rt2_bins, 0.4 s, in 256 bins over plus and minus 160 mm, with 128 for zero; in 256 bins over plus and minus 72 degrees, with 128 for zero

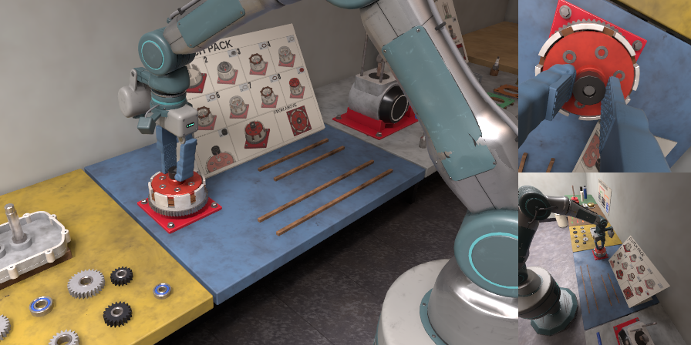R 632 120 94, 9 1 -100, 100 3 9, 30. Base. Camera -58 589 584, 59 -62 -52, -72 -69 1

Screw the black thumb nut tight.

0 124 120 128 127 128 49 197 128 128 128
